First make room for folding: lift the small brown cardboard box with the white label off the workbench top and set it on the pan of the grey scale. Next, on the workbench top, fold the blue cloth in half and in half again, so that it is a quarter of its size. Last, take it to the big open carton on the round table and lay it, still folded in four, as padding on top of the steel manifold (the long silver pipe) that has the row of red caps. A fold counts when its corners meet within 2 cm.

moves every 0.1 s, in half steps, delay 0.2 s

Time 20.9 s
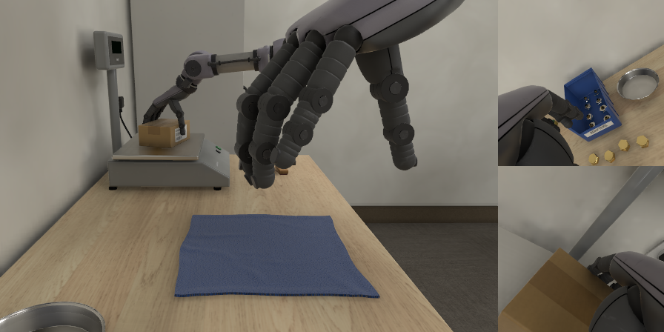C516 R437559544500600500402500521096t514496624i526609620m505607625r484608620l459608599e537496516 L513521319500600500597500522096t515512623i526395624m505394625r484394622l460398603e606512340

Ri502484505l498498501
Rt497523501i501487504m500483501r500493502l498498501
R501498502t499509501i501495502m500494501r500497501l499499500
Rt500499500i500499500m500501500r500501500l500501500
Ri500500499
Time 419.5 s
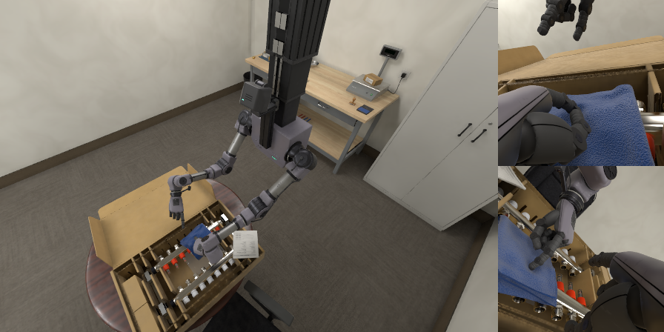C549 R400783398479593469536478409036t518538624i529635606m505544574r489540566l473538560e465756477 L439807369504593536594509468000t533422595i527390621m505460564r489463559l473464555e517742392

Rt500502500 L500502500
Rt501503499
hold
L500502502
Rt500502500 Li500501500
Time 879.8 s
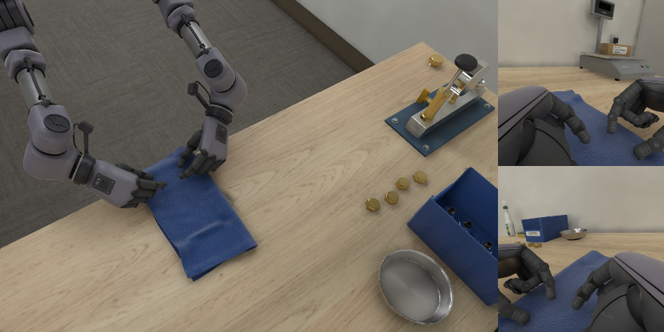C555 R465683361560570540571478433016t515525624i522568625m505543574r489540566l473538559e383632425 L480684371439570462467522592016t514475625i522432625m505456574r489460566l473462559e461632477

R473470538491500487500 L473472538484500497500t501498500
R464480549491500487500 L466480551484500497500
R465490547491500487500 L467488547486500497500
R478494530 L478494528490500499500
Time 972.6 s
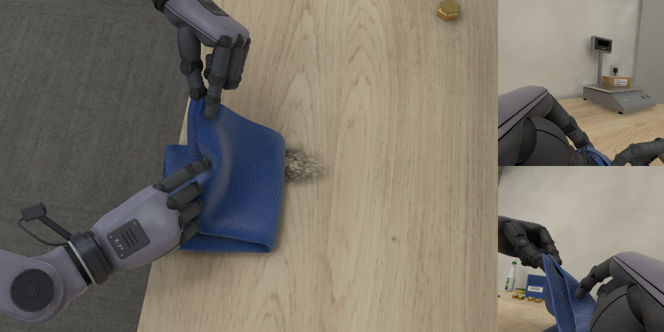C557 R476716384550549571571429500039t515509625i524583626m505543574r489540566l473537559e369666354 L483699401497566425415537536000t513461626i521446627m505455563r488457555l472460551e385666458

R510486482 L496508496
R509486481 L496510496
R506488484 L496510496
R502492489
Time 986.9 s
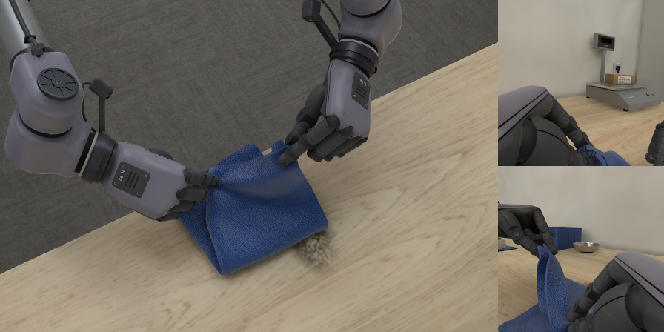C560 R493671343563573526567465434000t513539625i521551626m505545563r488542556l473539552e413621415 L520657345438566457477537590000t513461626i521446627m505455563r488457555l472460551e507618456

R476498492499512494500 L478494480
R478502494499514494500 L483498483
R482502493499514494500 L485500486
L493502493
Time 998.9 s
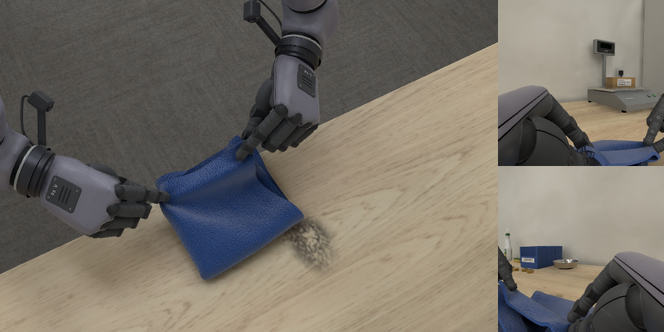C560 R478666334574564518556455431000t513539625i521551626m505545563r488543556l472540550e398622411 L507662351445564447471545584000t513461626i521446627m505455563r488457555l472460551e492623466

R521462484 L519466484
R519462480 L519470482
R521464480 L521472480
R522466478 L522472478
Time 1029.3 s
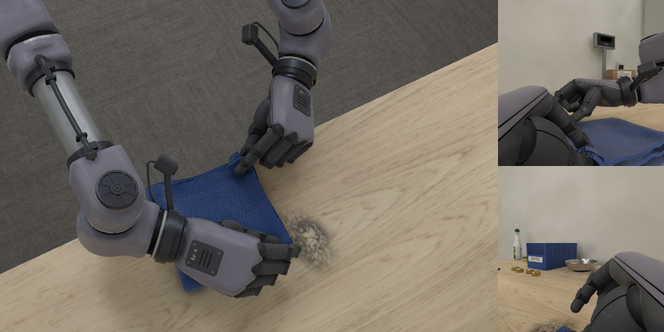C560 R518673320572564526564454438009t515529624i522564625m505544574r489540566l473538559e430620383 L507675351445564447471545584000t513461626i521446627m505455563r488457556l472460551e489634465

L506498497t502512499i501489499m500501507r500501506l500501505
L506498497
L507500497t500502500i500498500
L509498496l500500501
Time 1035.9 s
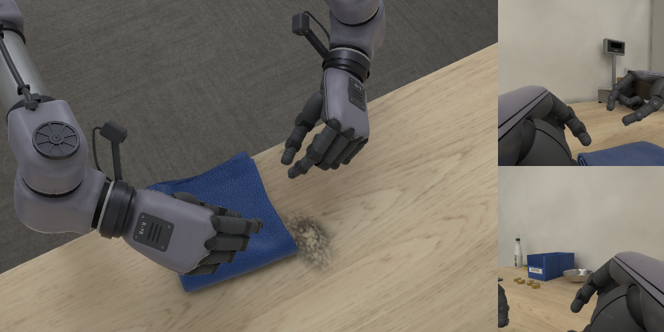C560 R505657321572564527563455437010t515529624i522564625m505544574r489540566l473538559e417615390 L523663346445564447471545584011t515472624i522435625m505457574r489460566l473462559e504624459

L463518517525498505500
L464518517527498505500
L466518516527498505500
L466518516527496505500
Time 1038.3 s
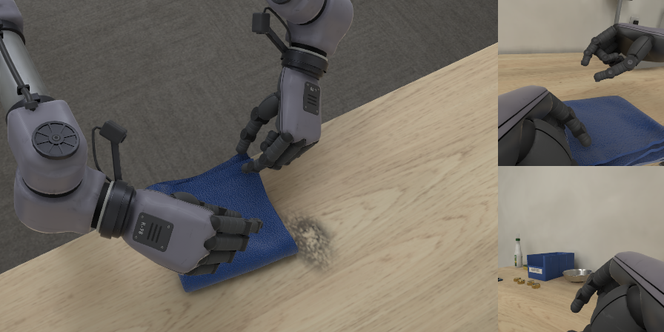C560 R505657321572564527563455437010t515529624i522564625m505544574r489540566l473538559e417615390 L508673354441575471466509594010t515472624i522436625m505457574r489460566l473462559e487625458

L500512500
L500508500
L500506500
hold
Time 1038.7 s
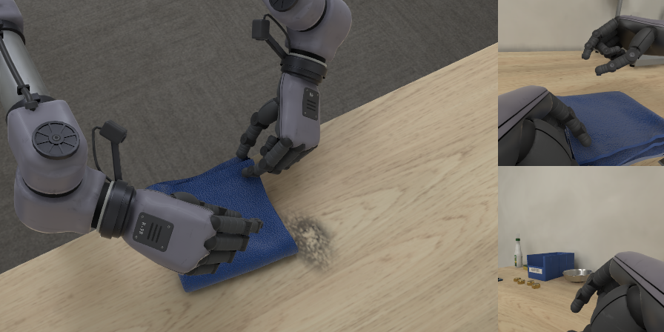C560 R505657321572564527563455437010t515529624i522564625m505544574r489540566l473538559e417615390 L508676354441575471466509594010t515472624i522436625m505457574r489460566l473462559e487625458

hold
hold
L500500500496500499500
L500500502491500498500
L500502502
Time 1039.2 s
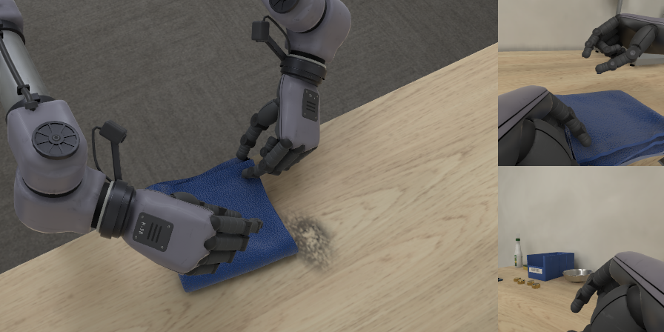C560 R505657321572564527563455437010t515529624i522564625m505544574r489540566l473538559e417615390 L508676354441575471466509594010t515472624i522436625m505457574r489460566l473462559e488625457

L500502500496500501500
hold
hold
hold
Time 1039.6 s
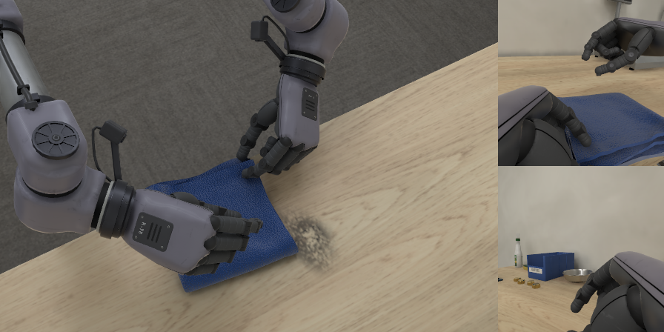C560 R505657321572564527563455437010t515529624i522564625m505544574r489540566l473538559e417615390 L508677354441574468466514593010t515472624i522436625m505457574r489460566l473462559e488625459

Li500502500
hold
Li500502500
Li500502500
Li500503500
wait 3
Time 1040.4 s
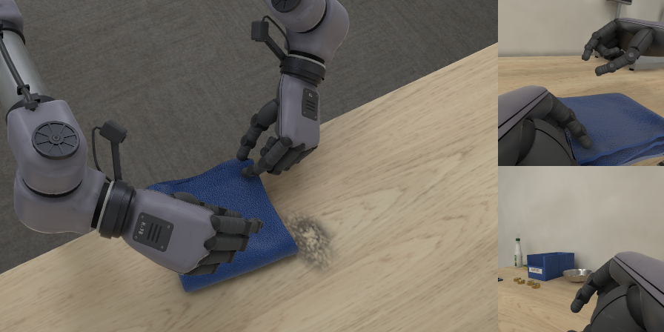C560 R505657321572564527563455437010t515529624i522564625m505544574r489540566l473538559e417615390 L508677354441574468466514593009t515472624i522439626m505457574r489460566l473462559e488625459

hold
L500502500
hold
L500504500
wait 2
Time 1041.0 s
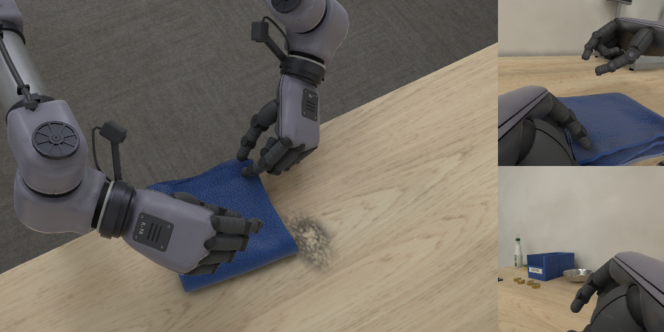C560 R505657321572564527563455437010t515529624i522564625m505544574r489540566l473538559e417615390 L508677354441574468466514593008t515472624i522440626m505457574r489460566l473462559e488625459

hold
Li500502500
hold
hold
Li500503500
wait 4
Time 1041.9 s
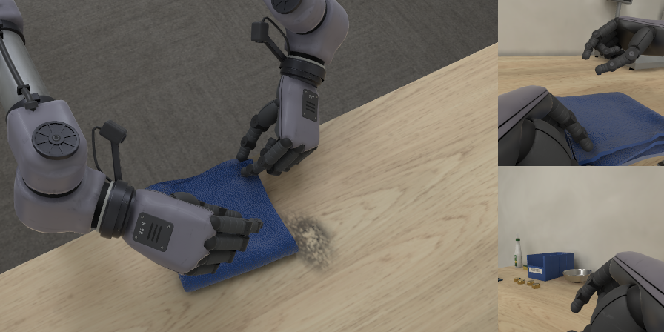C560 R505657321572564527563455437010t515529624i522564625m505544574r489540566l473538559e417615390 L508677354441574468466514593007t515472624i521442626m505457574r489460566l473462559e488625459

hold
Li500505498
hold
hold
Li500504498
hold
Li500503498
Li500503498
Li500503498
Li500503498
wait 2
L498498502
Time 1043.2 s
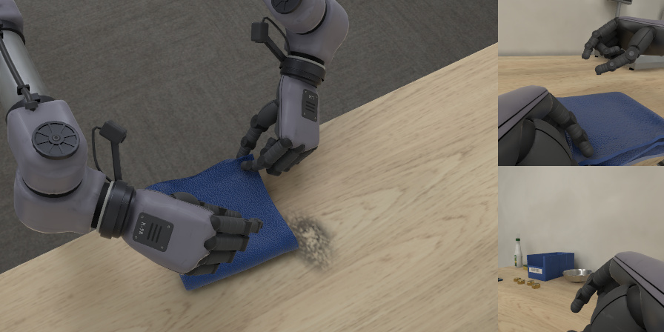C560 R505657321572564527563455437010t515529624i522564625m505544574r489540566l473538559e417615390 L508677354441574468466514593002t515472624i521451621m505457574r489460566l473462559e488625459

L498494502i500501500
L499492504
L499490504
L497488507
L496484509
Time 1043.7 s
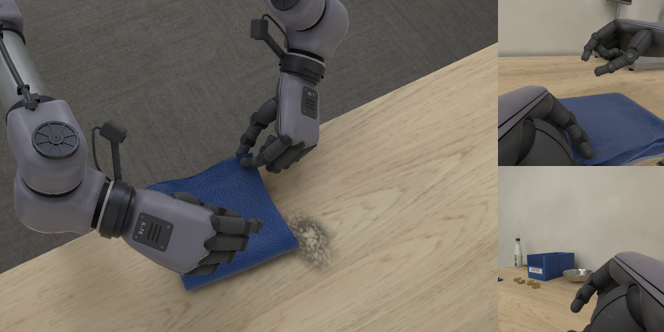C560 R505657321572564527563455437010t515529624i522564625m505544574r489540566l473538559e417615390 L508676354441574468466514593002t515472624i521452621m505457574r489460566l473462559e488625459

L501478514
L506474521
L513478534
L511484535
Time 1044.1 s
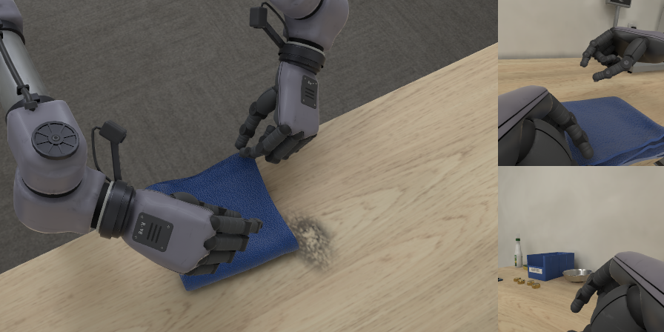C560 R505657321572564527563455437010t515529624i522564625m505544574r489540566l473538559e417615390 L508672357441574468466514593002t515472624i521452621m505457574r489460566l473462559e486626462

L506494521
hold
hold
R490508500505502505500t500497500i500503500 L505492485t500499500i501484504
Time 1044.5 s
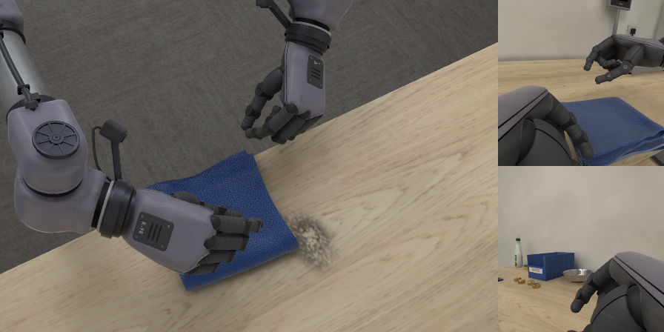C560 R505657321572564527563455437010t515529624i522564625m505544574r489540566l473538559e417615390 L510670362441574468466514593002t515472624i521452621m505457574r489460566l473462559e487626467

R480516500512506510500t500493500i501506500 L511484471t500503500i502481504
R473520497514506512500t500491500i501509500 L511484459498502500500t500506500i502480503
R473520499514506512500t500493500 L506490456496506501500t500509500i501487501
R474520501514506512500 L502496455494508501500
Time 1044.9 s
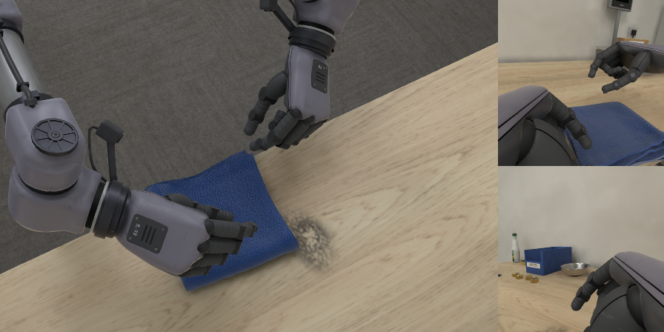C560 R502659321570566528564461433016t515525624i522568625m505544574r489540566l473538559e417615391 L511667358441574468466514593011t515473624i522437625m505457574r489460566l473462559e488626465

R474520505512506512500 L500498455494506501500
R475520507510504510500 L500500455494506501500
R478522510510504508500 L497500454492506501500
R483520515 L498502456494508501500
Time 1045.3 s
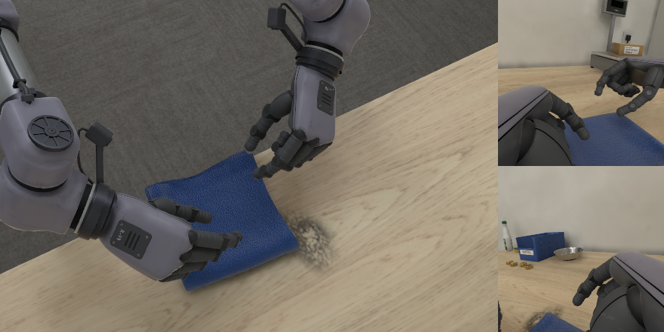C560 R497663322566568532564473428024t515520624i523573625m505544574r489540566l473538559e415617393 L511667349439572468471517594023t515480624i523427625m505457574r489460566l473462559e492625456

R486520521503502504500 L498504456494508501500
R484520525 L499512464494506501500
R488518523 L501520473496504501500
R493514518 L499516486
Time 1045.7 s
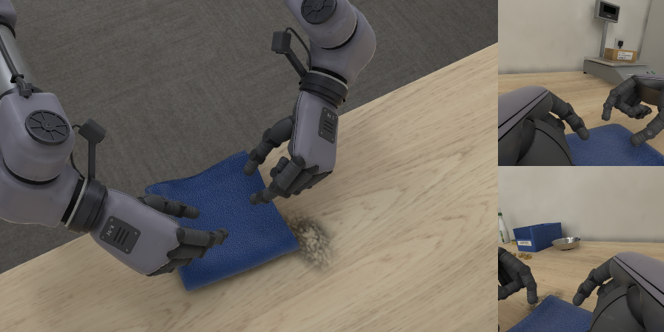C560 R493668325564569533563478426024t515520624i523573625m505544574r489540566l473538559e413619396 L510667340436570468476521595023t515481624i523427625m505457574r489460566l473462559e496622447

L501506494
R500500500 L500500498
hold
hold
hold
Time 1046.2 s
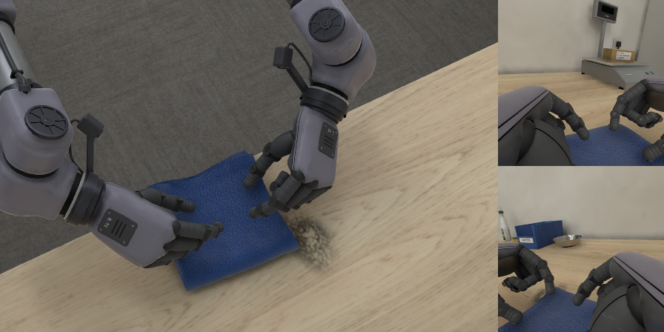C560 R492670328564569533563478426024t515520624i523573625m505544574r489540566l473538559e412620399 L511670337436570468477522595023t515481624i523427625m505457574r489460566l473462559e499620442

R500508500502500500500 L500510500500500502500
R500518500 L500520502
R500522500 L500524502
R500518500 L500520500
R500512500 L500514500
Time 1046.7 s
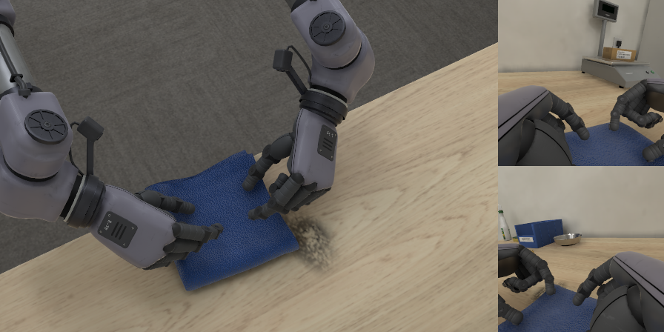C560 R491671328564569534563478426024t515520624i523573625m505544574r489540566l473538559e412620398 L511672337435569468477522595023t515481624i523427625m505457574r489460566l473462559e499620442

R500508500 L500508500
R500506500 L500506500
R498506500t500499500
hold
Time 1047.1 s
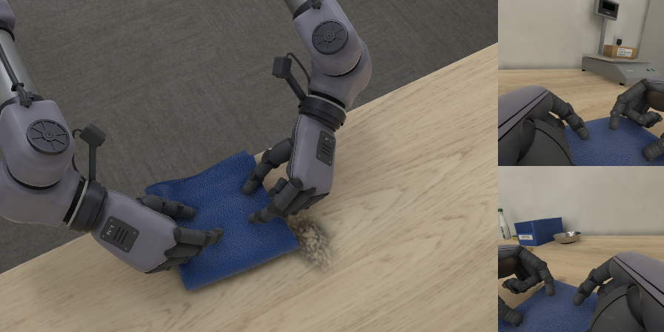C560 R492674328564569534563478426024t515520624i523573625m505544574r489540566l473538559e412619397 L511675337435569468477522595023t515481624i523427625m505457574r489460566l473462559e500619441

hold
hold
hold
L498502500498500500500
Lt499500500
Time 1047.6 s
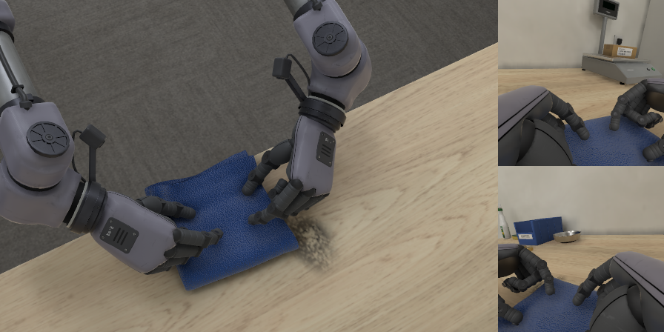C560 R491675328564569534563478426024t516520624i523573625m505544574r489540566l473538559e412619397 L511675337435569468477522595023t516481624i523427625m505457574r489460566l473462559e501619441

Rt499498500
L500500500t498501500
Rt498498500
Rt498498501
hold
R499502504 L499500504
R497502507500498500500 L497500507502498498500
R496502509 L496502511
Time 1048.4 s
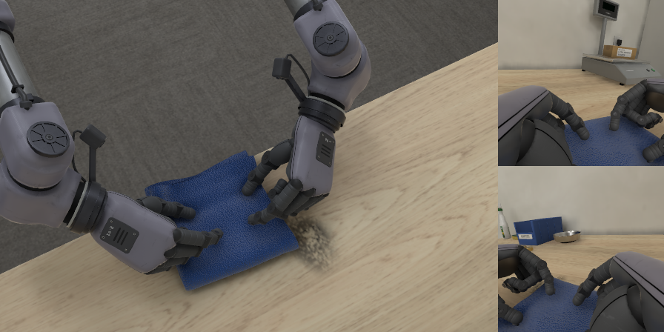C560 R491675328564569534563478426024t515520625i523573625m505544574r489540566l473538559e412619397 L511675337435569468477522595024t515481624i523427625m505457574r489460566l473462559e501619441

R496502509498498500500 L492502512500498500500
R494502511498498500500 L492502514500498500500
R494500513500496500500 L493500516500498500500
R494500511t498497499 L491502516500498500500t499502501
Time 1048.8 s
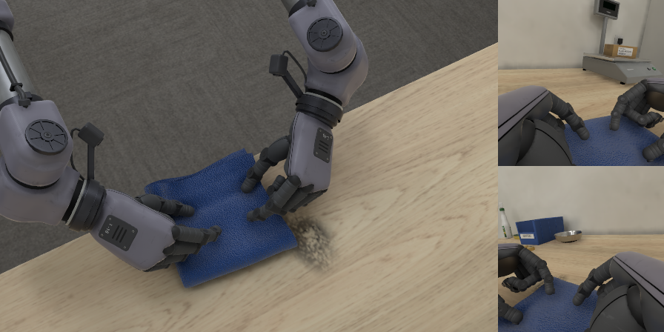C560 R491675329564569534564478426023t515520625i523573625m505544574r489540566l473538559e411620398 L510675338436569467476522594023t515480624i523427625m505457574r489460566l473462559e499620443

R494502511 L491500516500498500500
R494502511500498500500t499496499 L491502516500496500500
R494502513500496500500t499496500 L493502516t499503500
R494500511 L492502514
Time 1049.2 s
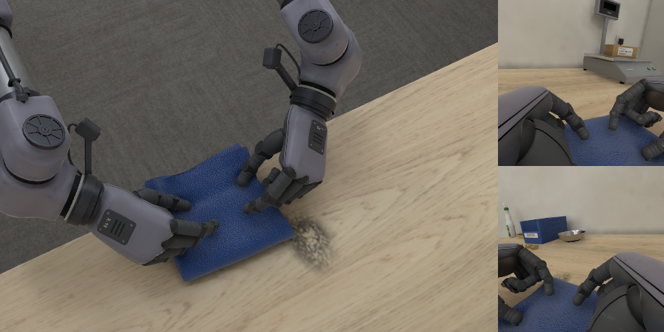C560 R490675331563569535565478427023t515520624i523573625m505544574r489540566l473538559e410621400 L508675341436570466474522594022t515480625i523427625m505457574r489460566l473462559e496622447

R496500509500498500500 L494500511500498500500
R496502509500498500500t499497501 L494502511t499504500
R495502507 L496502509
Rt499498501
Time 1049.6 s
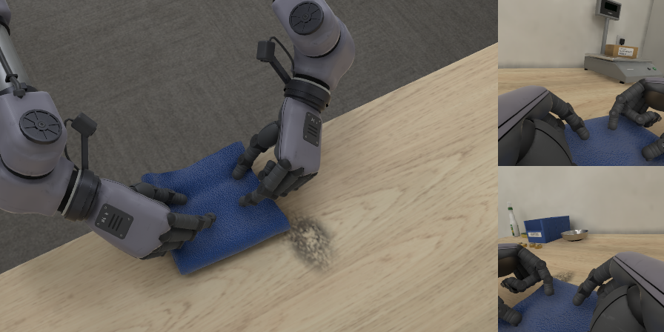C560 R489675333562569536566478429025t515519624i523573625m505544574r489540566l473538559e409621401 L507675344437570465472522594023t515480625i523427625m505457574r489460566l473462559e493623450

L498500502
hold
hold
R499482504498500498500i500501500 L499482504498498498500i500499500
R496466509495502497500t499493500i501504500 L496466509493496497500t498507499i500495500
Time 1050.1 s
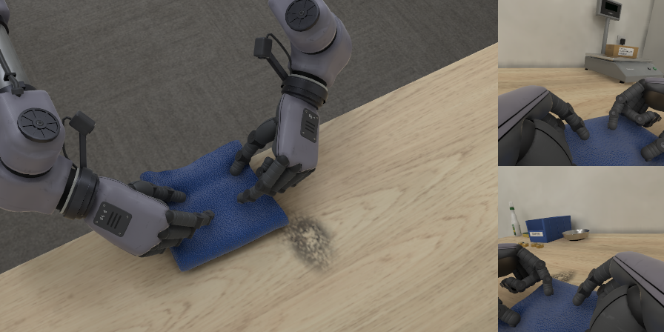C560 R488675334562569537567478429025t515519625i523573625m505544574r489540566l473538559e409622402 L506675345437570465472522594024t515481625i523427625m505457574r489460566l473462559e493623451

R490462520486506492500t499489499i501508500 L488462521486494492500t499511499i501492500
R484472532479510488500t500491499i501509500 L483470530479492488500t500508500i501491500
R479478541473512485500t501496500 L481478538475490484500t501504500
R476484543473512485500 L478486543472488483500
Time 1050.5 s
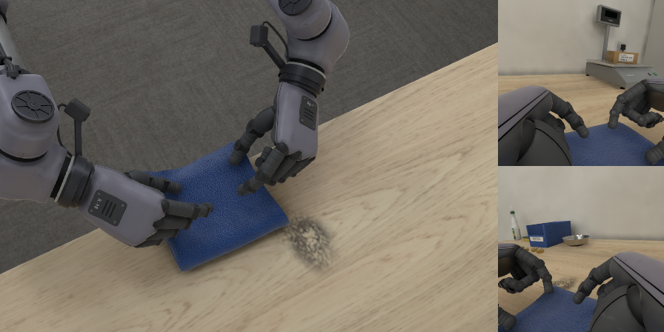C560 R487670336564570533565473429033t514513625i523577625m505544574r489540566l473538559e407623407 L506670347440569460470527592032t514487624i523423625m505457574r489460566l473462559e489625456

R474490544470512483500 L476492543470488483500t501499500
R473496542470512483500 L476496543470488483500
R474502544470512483500 L476500545470488483500
R474508546473512485500 L476506545473488485500
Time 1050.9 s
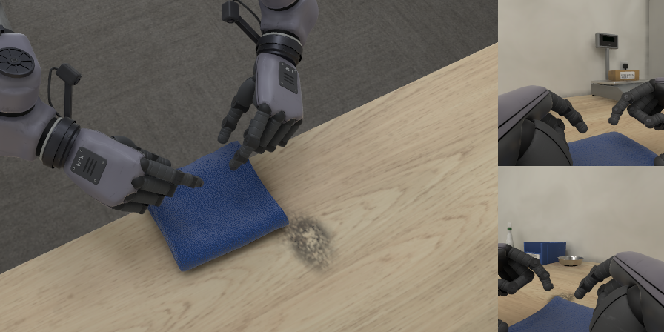C560 R483666343573567514556454431040t515509625i524584625m505544574r489540566l473538559e401626423 L502666354452567444468546583039t515491624i524417625m505457574r489460566l473462559e479626469

R476516543473512485500 L476516543473488485500
R477524539475512484500 L477524539473490485500
R481534530477510484500 L484536532475490486500
R486542523479510486500 L490542522477492488500
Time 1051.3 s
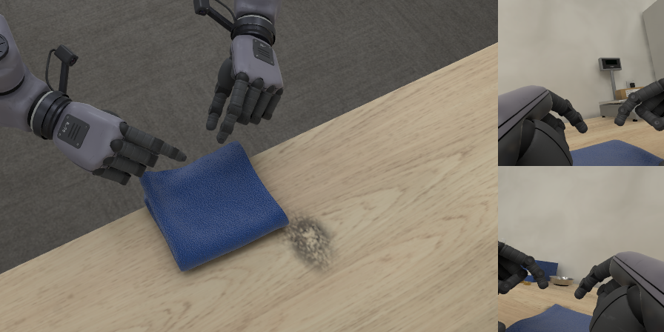C560 R478667352580560494544435438040t515509625i524584625m505544574r489540566l473538559e392626434 L497667362465559428468565569039t515491624i524417625m505457574r489460566l473462559e475625482

R489546516480508490500 L493544518480492490500
R490542512482508491500 L495542515482492491500
R493526505489506494500 L498528509489494494500
R498510502495502497500 L500510502
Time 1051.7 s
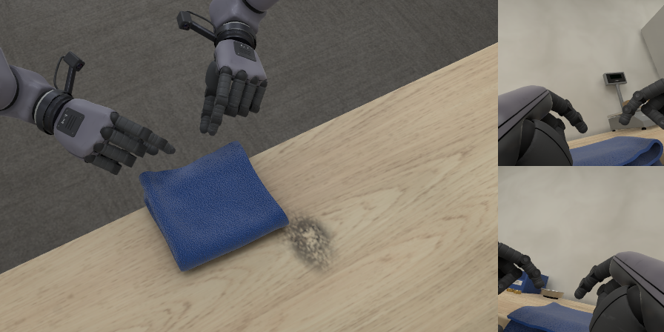C560 R475675356584551479533423446040t515509625i524584625m505544574r489540566l473538559e386626432 L495675368475550417471578556039t515491624i524417625m505457574r489460566l473462559e482626485

R502500500
hold
hold
hold
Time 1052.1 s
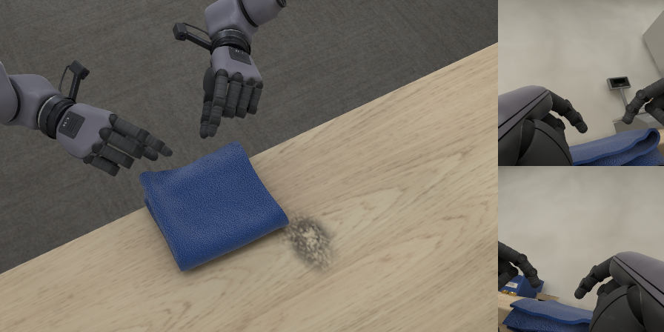C560 R474678357585547474530419450040t515509625i524584625m505544574r489540566l473538559e386626429 L495678369479546414471581551039t515491624i524417625m505457574r489460566l473462559e484626482

R506480497513494506500t500503500i500496500 L501480494511508506500t500497500i500504500
R510458490525488512500t500507500i499495500 L504458487521512514500t500493500i499505500
R514450477529488515500t500510500i500495500 L512450477528512517500t500495500i500505500
R516456466529488515500t500503500i500495500 L519456470530512517500i500505500
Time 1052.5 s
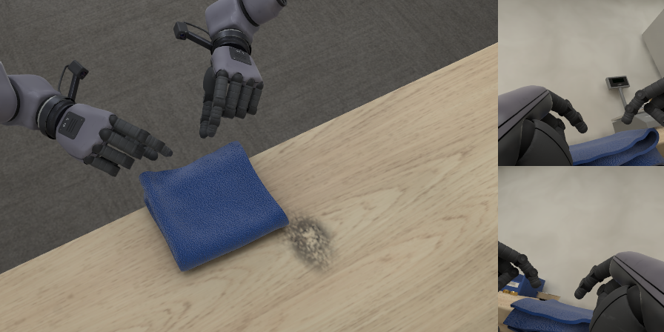C560 R474677357584549478532421448039t515509625i524583625m505544574r489540566l473538559e386626430 L494677368476548416471579554038t515490624i524417625m505457574r489460566l473462559e483626483

R521468457529490515500t500501500i500495500 L525468459529510515500t500498500i500505500
R525476450528488517500t500502500i500496500 L528476452528510517500t500498500
R529484450528488517500 L529484450528510517500t500497500
R531488449528488517500t500503499i500496499m500500499 L529488450527512515500t500499500i500501500
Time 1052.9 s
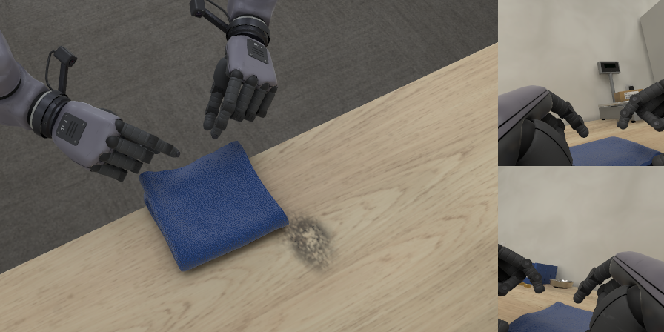C560 R478668352580559497544436437029t515516625i523576625m505544574r489540566l473538559e391626433 L497669363463560429469564570029t515485624i523424625m505457574r489460566l473462559e477626481

R532494451530488517500t500501500i500499500m500499500 L527494450529512515500t500495499i499506499m500500499r500500499l500500499
R531500449529488515500t500503500i500498500m500499500 L527500450530510517500t500498500i500501500m500499500r500500501l500500501
R529508450527490515500t500501500i500501501m500500501 L525508449528510517500t500497500i500502500r500499500l500500499
R528514452525490516500t499500500 L527516450527512515500t500500501i500497501m500500501r500500501l500500501
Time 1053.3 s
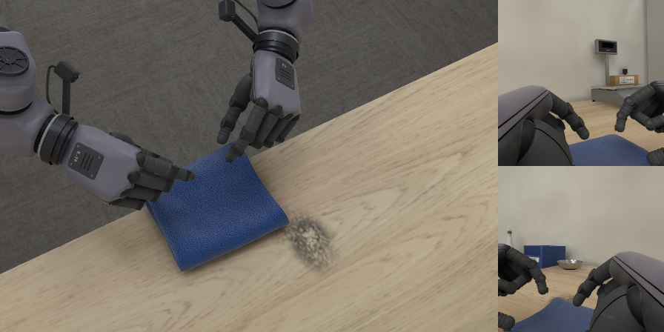C560 R484666342572567517557456430024t515519624i523572625m505544574r489540566l473538559e401626421 L502666353450567445469545584025t515482624i523427625m505457574r489460566l473462559e481626468

R526522456521490512500t500499500 L526524454521510512500
R522526463514492510500 L522528463514506508500
R512528479 L510528480509502502500
R503522493 L505522495
